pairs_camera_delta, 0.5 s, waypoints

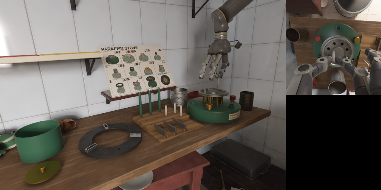R 401 -113 836, 7 97 25, -87 18 -45, 5, tips 0 -15 175, 30 95 176, 0 13 177, -30 95 177. Base. Camera 355, -6 -97 -25

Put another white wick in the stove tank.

position x=+20 y=+6 z=+9 rotation rx=+0.2 ry=+0.0 rz=-0.1 grip=-5 thumb thumb_x=+0 thumb_y=+8 thumb_z=-4 index index_x=+0 index_y=+0 index_z=+0 middle middle_x=+0 middle_y=-13 middle_z=-5 ring ring_x=+0 ring_y=+1 ring_z=+0 | base forward=+0 left=+0 turn_left=+0.0
